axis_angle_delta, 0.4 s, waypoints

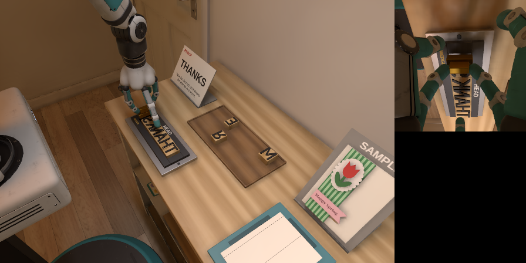R 444 190 71, -3 1 -100, 49 -87 -2, 106, tips 0 -45 147, 74 -24 146, 13 15 151, -69 95 129, -22 -8 152. Base. Camera 208 -449 630, 39 57 -72, 81 -59 -2

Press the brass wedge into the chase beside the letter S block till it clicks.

position: -0.1 -0.3 -0.5; rotation: -0.67 -0.36 0.65 0.1; gripper: 9.1; thumb: 0.0 0.0 0.0; index: 0.0 0.0 0.0; middle: -0.6 -0.5 -0.3; ring: 0.0 0.0 0.0; little: 0.7 0.4 -0.3
base: 0.0 0.0 0.0
